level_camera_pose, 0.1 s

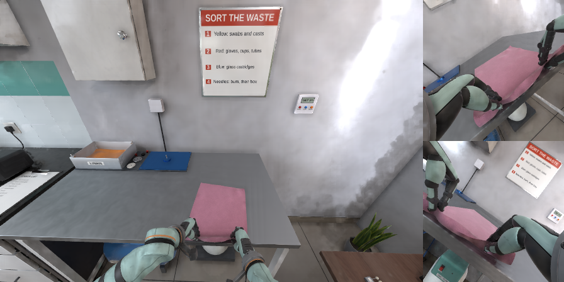R 78 567 276, -24 84 49, 3 -50 87, 0, tips 12 31 106, 15 42 105, 3 43 106. L -57 571 283, 30 95 3, -13 8 -99, 0, tips 12 -33 106, 19 -45 106, 3 -46 106. Base. Head 1 27. Camera 599, 0 50 87, 100 0 0
R519642319476584549503450587000t500500500i500500500m500500500 L486643321530595503487508401000t500500500i500500500m500500500 B500500500 E500500

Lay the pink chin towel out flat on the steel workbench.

R520640321475589538506462592000t503524490i501486494m501493496 L486642322529596498486502401000t503477491i498515494m500507497 E501500
